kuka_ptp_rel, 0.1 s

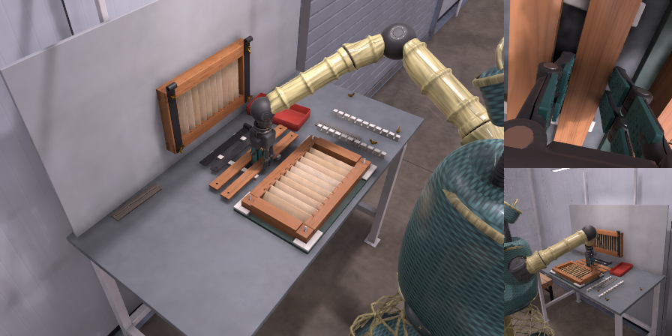R joints 113 12 55 89 -64 -63 -37, 774 76 22, 0 0 -100, -98 -19 0, 39. Torso joints 597. Base. Camera -108 895 1127, 55 -48 -69, -66 -75 0

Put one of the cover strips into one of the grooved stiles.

PTP_REL {A1 0.40, A2 0.04, A3 0.09, A4 0.10, A5 0.32, A6 -0.23, A7 -0.08}
GRIP(1.4)
